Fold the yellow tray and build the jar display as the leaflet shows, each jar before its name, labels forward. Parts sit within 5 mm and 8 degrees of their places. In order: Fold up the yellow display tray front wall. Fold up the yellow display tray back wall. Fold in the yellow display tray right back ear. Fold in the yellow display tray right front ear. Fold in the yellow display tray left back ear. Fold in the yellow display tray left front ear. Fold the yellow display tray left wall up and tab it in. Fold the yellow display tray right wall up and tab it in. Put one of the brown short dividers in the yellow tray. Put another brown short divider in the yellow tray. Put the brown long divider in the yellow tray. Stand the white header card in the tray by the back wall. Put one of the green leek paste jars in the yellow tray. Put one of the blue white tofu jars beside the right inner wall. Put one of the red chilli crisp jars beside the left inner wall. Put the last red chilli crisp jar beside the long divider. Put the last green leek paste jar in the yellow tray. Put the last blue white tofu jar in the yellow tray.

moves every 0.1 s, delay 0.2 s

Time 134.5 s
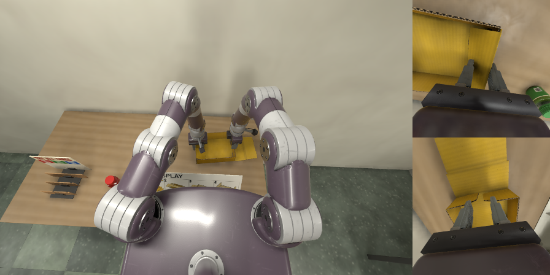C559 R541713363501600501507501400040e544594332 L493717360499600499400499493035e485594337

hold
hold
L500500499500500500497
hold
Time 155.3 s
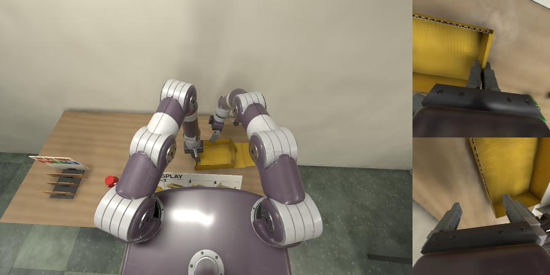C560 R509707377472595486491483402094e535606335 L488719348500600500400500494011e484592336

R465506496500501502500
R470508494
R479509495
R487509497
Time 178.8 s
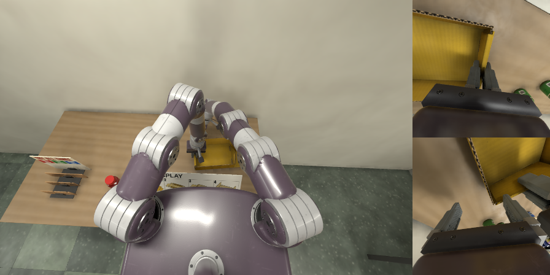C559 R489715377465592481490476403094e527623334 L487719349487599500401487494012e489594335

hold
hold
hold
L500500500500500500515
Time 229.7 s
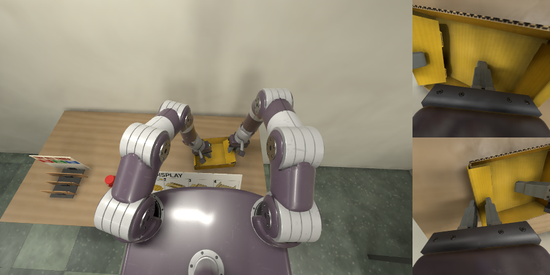C559 R539715354483599499402483492022e548593333 L509727352541591502409541494000e479608332

R500505502501500490500
R500504502501500493500
R500504501501500496500
hold
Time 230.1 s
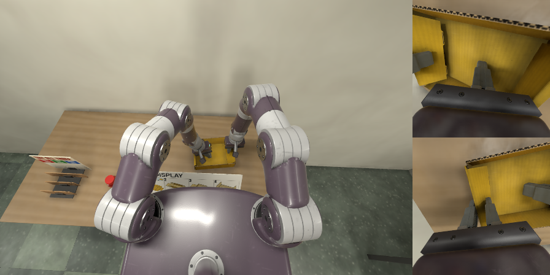C559 R539717355500600500400500492023e541593336 L509727353541591502409541494000e479608333

hold
hold
R502503501500500500490
R504502502500500500490
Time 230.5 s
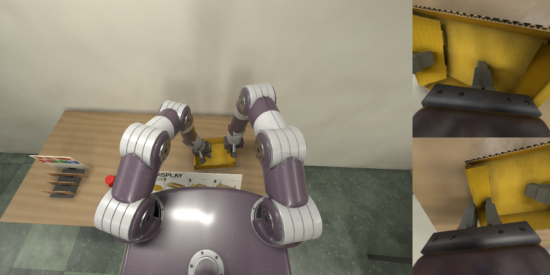C559 R538717355502600501400502492023e540593336 L509727353541591503409541494000e479608333

R504502501499500500482
hold
hold
R503502501
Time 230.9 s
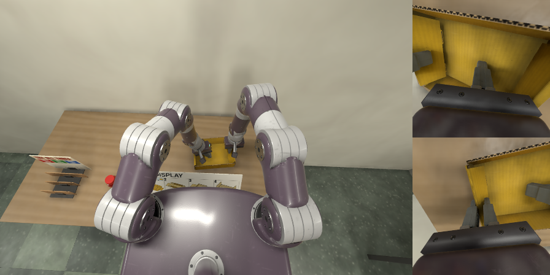C559 R539717355501600501400501492015e542593336 L509727353541591503409541494000e479608333

hold
hold
hold
hold
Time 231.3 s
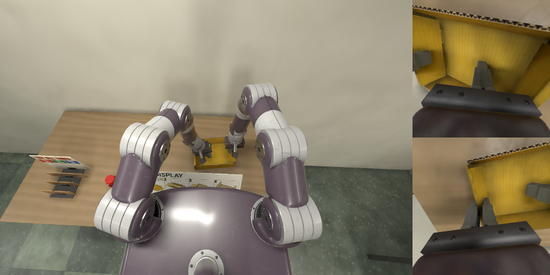C559 R540717355501600501400501492013e542593336 L509727353541591502409541494000e479608333

hold
hold
hold
hold
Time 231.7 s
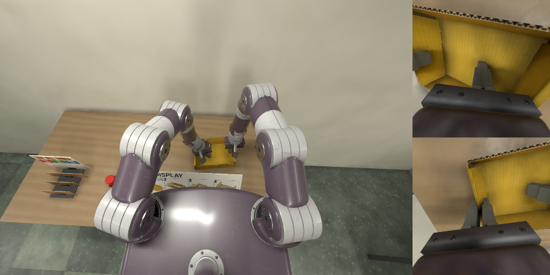C559 R540717355501600501400501492012e542593336 L509727353541591502409541494000e479608333

hold
hold
hold
hold
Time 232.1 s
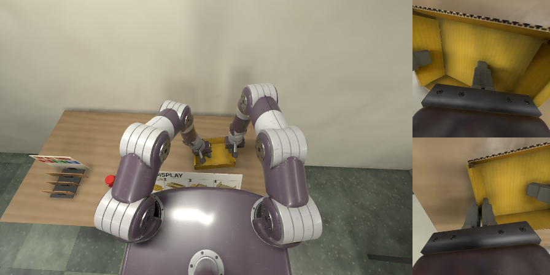C559 R540717355501600501400501492011e542593336 L509727353541591502409541494000e479608333

hold
hold
hold
hold
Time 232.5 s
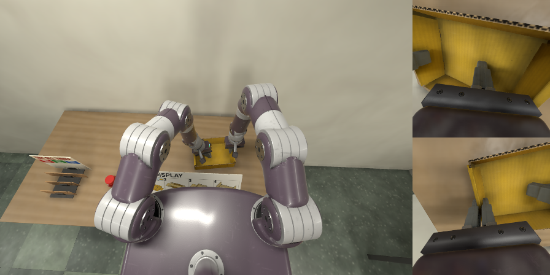C559 R540717355501600501400501492010e542593336 L509727353541591502409541494000e479608333

hold
hold
hold
R501502501500500499500
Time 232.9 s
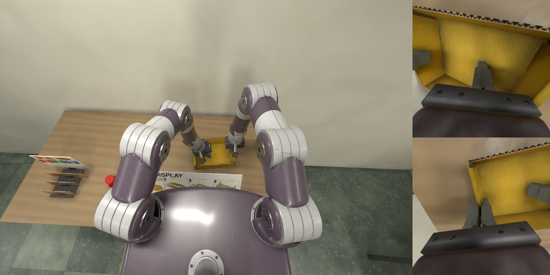C559 R540717355501600501400501492009e541593336 L509727353541591502409541494000e479608333

hold
hold
hold
hold
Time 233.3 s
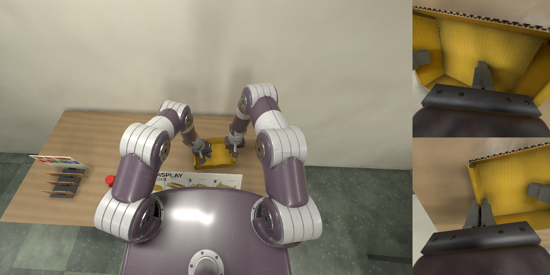C559 R540717355501600501400501492009e541593336 L509727353541591502409541494000e479608333

hold
hold
hold
hold
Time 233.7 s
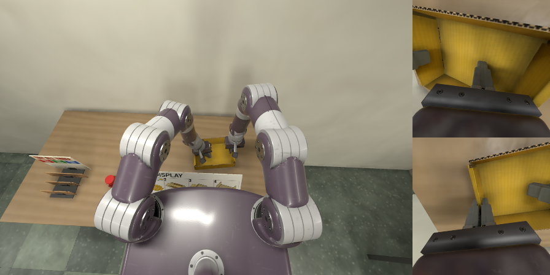C559 R540717355501600501400502492009e541593336 L509727353541591502409541494000e479608333

hold
hold
L500505498499499501500
L500498500500500502500
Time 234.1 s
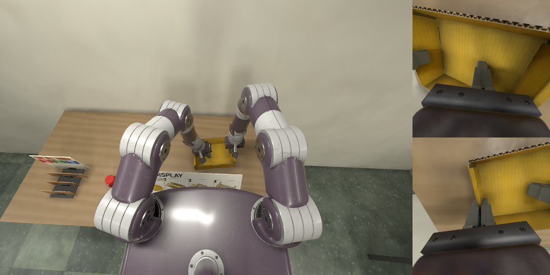C559 R540717355502600501400502492008e541593336 L509727353541591502409541494000e479608333

L498485503502504502500
L496472508505510501500
L494464512506514500500
R500502498 L493462516506516500500
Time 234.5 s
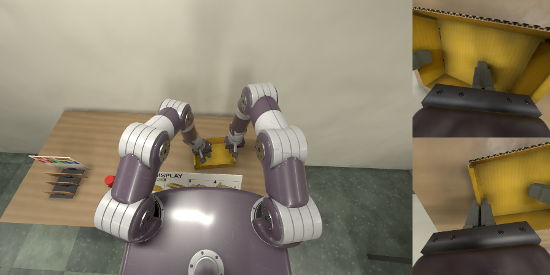C560 R540717354502600501400502492008e541593335 L508723353539592503408539498000e478601331

L494464522505517500500
L495468524504516501500
L496481515501510501500
L498493505500504500500
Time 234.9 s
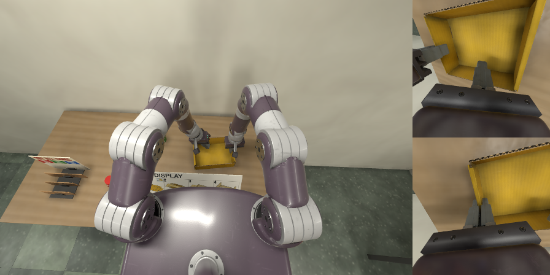C560 R540717354502600501400502492008e541593334 L506707361540592501411538523000e475590333

hold
hold
hold
hold
